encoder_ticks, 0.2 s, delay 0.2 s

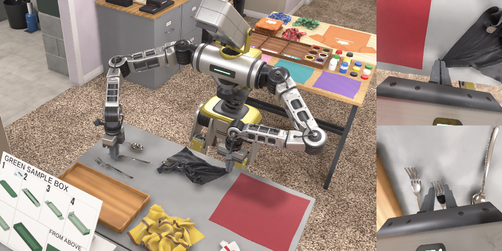R joints 69 53 -84 88 -102 79 -67, 472 -301 848, 0 -1 -100, -97 -22 0, 23. L joints 62 51 -90 132 62 -85 81, 288 157 852, 1 -2 -100, -1 -100 2, 2. Torso joints 431. Base. Camera 1433 566 1952, -71 -38 -59, -50 86 5
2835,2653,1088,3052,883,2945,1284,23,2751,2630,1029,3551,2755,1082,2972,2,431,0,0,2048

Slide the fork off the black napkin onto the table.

2825,2676,1096,3043,886,2938,1353,0,2751,2631,1029,3551,2755,1082,2972,0,431,0,0,2048
